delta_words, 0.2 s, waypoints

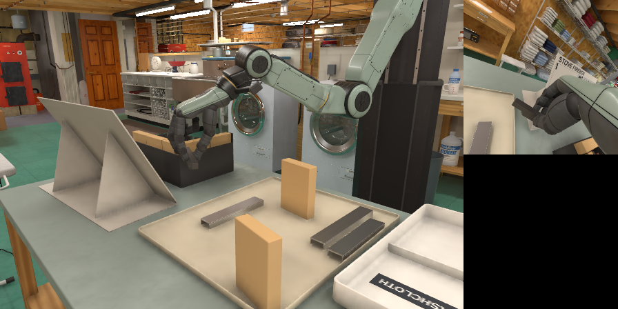R -100 221 774, -16 99 -5, -97 -16 -20, 8, tips 19 43 149, 31 69 150, 7 71 149, -13 51 67. Base. Camera 370, 0 28 96, 100 2 0

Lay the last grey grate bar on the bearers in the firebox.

R left 7 up 15 away 63 cw 9 tipright 1 close 8t505533486i496483493m500486493r500500500 B500500500
